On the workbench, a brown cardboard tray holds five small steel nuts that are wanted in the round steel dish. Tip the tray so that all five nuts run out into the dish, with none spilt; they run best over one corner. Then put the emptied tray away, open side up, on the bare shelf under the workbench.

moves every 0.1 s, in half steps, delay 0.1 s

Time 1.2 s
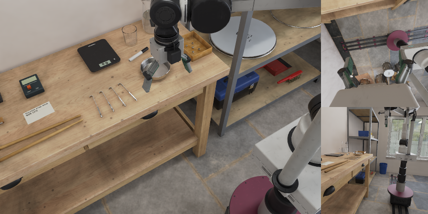C551 R501661406500600500586500552126e628593401

hold
R500502500
R500508500e500508500
R500516500e500516500
R500524500e500526500
R500532500e500534500
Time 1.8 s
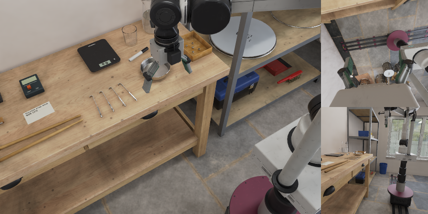C551 R501663406500600500586500552126e628595401

R500540500e500542500
R500550500e500548500
R500556500e500550500
R500562500e500550500
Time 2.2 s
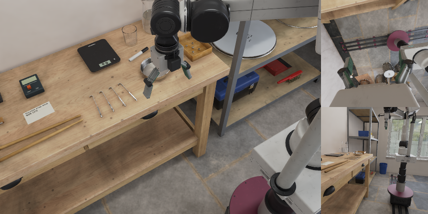C551 R501669406500600500586500552126e628601401

R500560500e500550500
R500554500e500550500
R500550500e500550500
R500548500e500550500
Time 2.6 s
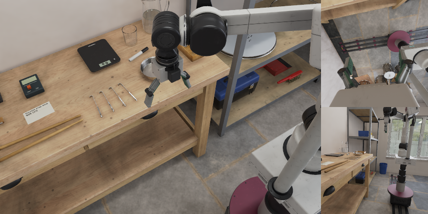C551 R501680406500600500586500552126e628610401

R500548500e500550500
R500548500e500550500
R500548500e500550500
R500552500e500550500
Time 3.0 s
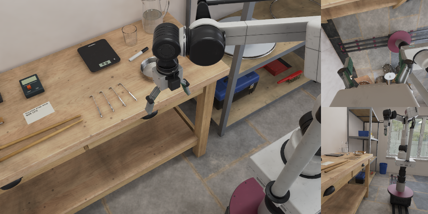C551 R501688406500600500586500552126e628618401

R500550500e500550500
R500550500e500550500
R500550500e500550500
R500550500e500550500
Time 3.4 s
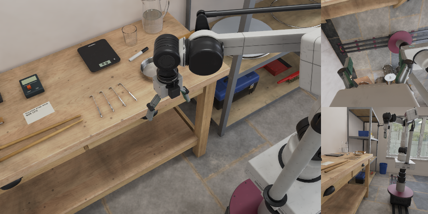C551 R501697406500600500586500552126e628627401

R500550500e500550500
R500548500e500550500
R500548500e500550500
R500548500e500550500
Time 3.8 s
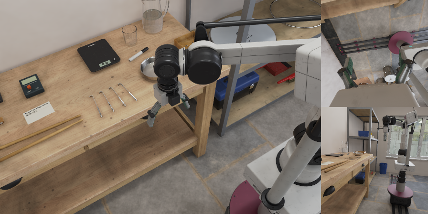C551 R501706406500600500586500552126e628636401

R500552500e500550500
R500550500e500550500
R500550500e500550500
R500550500e500550500
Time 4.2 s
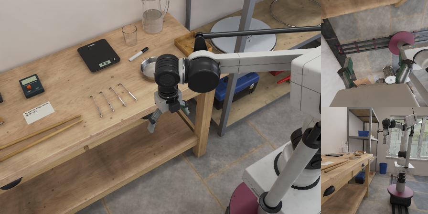C551 R501715406500600500586500552126e628645401

R500548500e500550500
R500548500e500550500
R500548500e500550500
R500550500e500550500
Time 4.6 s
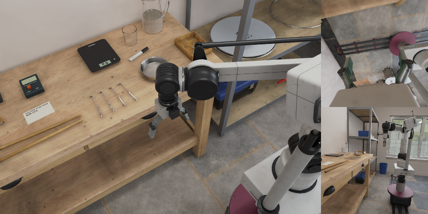C551 R501723406500600500586500552126e628654401

R500552500e500550500
R500550500e500550500
R500552500e500550500
R500548500e500550500
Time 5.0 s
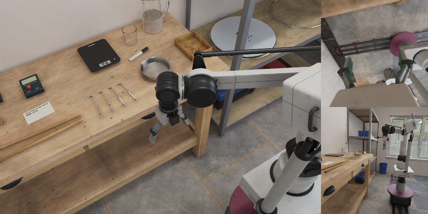C551 R501733406500600500586500552126e628665401

R500550500e500550500
R500548500e500550500
R500548500e500550500
R500542500e500550500
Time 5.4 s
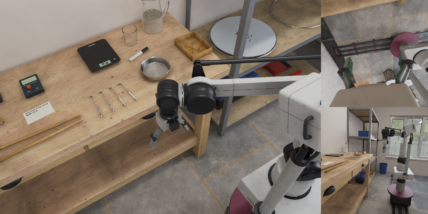C551 R501741406500600500586500552126e628671401

R500534500e502546499
R500526500e502534499
R500516500e500520500
hold
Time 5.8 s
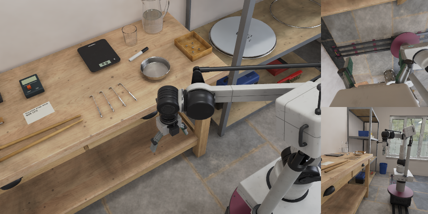C551 R501748406500600500586500552126e628679401

hold
hold
R502502503500500500460
R502502508501500502460
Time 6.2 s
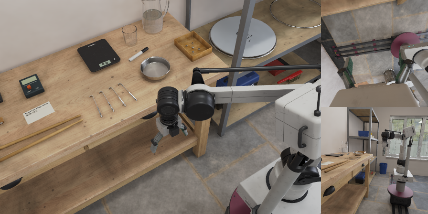C551 R501748406500600500586500552126e628680401

R506500517503500501460
R508500525504500502460
R512500535504500502460
R515500545507500503460
